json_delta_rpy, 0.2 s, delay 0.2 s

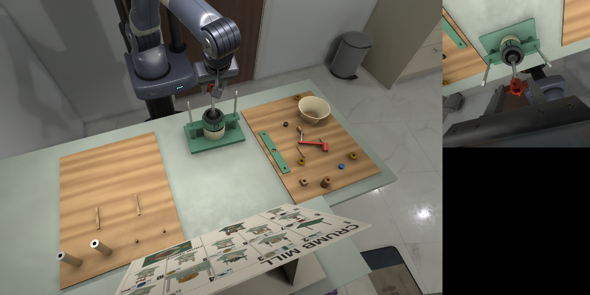R 496 132 1079, -37 4 -93, -9 -100 0, 45. Base. Camera 1039 -62 1582, -53 22 -82, 38 93 0

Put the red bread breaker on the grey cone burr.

{"arm": {"position": {"x": -0.2, "y": 0.7, "z": -17.4}, "grip": 0.38}}
